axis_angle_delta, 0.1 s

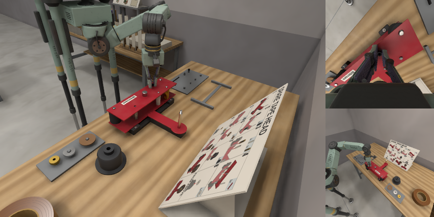R 633 33 108, -1 1 -100, 51 86 1, 11. Base. Camera 1178 -444 522, -56 56 -61, 68 73 5

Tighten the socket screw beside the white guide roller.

position: 0.0 0.0 0.0; rotation: -0.11 0.16 -0.98 0.1; gripper: 0.0
base: 0.0 0.0 0.0
